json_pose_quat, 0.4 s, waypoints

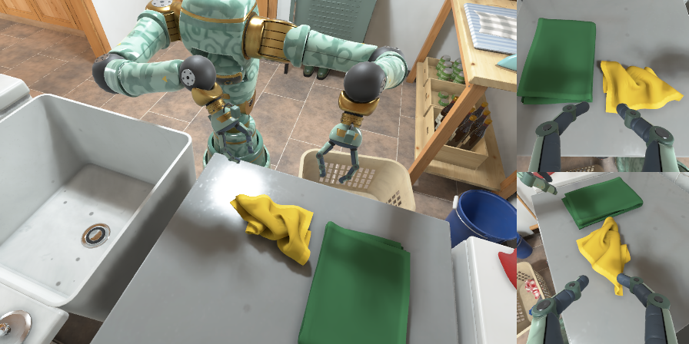R 399 212 995, 30 64 -71, 91 -40 3, 26, tips 0 -19 96, 0 18 97. L 390 391 999, 60 -2 -80, -3 -100 0, 25, tips 0 18 96, 0 -18 97. Camera 744 366 1405, -59 -21 -78, -35 94 2
{"right": {"position": [0.399, 0.212, 0.995], "rotation": [0.197, -0.772, -0.509, -0.326], "gripper": 0.026, "thumb": [0.000, -0.019, 0.096], "index": [0.000, 0.018, 0.097]}, "left": {"position": [0.390, 0.391, 0.999], "rotation": [0.003, 0.948, -0.015, 0.316], "gripper": 0.025, "thumb": [0.000, 0.018, 0.096], "index": [0.000, -0.018, 0.097]}}

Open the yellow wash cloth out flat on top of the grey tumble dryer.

{"right": {"position": [0.402, 0.225, 0.998], "rotation": [0.198, -0.796, -0.449, -0.356], "thumb": [0.000, -0.019, 0.097]}, "left": {"position": [0.402, 0.396, 0.999], "rotation": [0.005, 0.940, -0.014, 0.341], "gripper": 0.026, "index": [0.000, -0.019, 0.097]}}
